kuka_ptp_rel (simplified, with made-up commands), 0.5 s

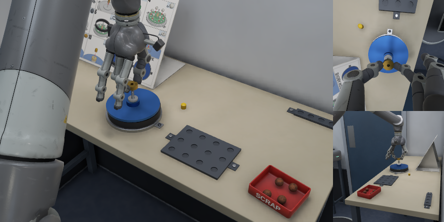R joints -21 40 8 82 -25 69 -170, 626 284 115, 0 0 -100, -100 -2 0, 25, tips 0 -26 175, 30 94 176, 0 23 177, -30 95 176. Torso joints 755. Camera -36 -309 701, 64 46 -61, 58 -81 0

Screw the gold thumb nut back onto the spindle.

PTP_REL {A1 0.00, A2 0.51, A3 -0.01, A4 0.04, A5 0.12, A6 -0.67, A7 0.27}
GRIP(10.8)
